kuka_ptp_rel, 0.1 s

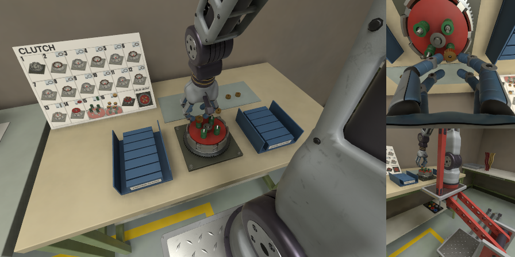R joints -4 4 139 -4 24 -79, 670 17 985, 23 -2 -97, 7 100 0, 26, tips 19 -21 147, 18 21 147, -18 21 147, -18 -20 146. Torso joints 406. Base. Head -19 49. Camera 287 165 1374, 62 -21 -76, -32 -95 0

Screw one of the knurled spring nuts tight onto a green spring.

PTP_REL {A1 1.01, A2 0.09, A3 -0.12, A4 4.80, A5 0.51, A6 -13.01}
GRIP(26.3)
